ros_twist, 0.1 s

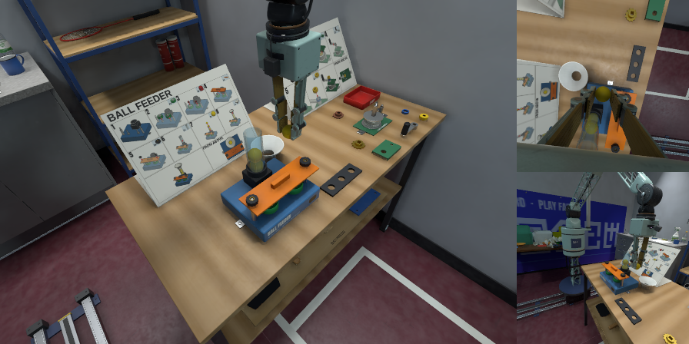R 968 143 196, 2 0 -100, 0 -100 0, 38. Base. Camera 525 -276 626, 44 57 -70, 74 -67 -8

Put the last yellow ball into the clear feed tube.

twist: {linear: {x: -0.122, y: 0.019, z: 0.195}, angular: {x: 0.00, y: 0.00, z: 0.00}}
gripper: {position: 0.028}
cmd_vel: {linear: {x: 0.000, y: 0.000}, angular: {z: 0.00}}
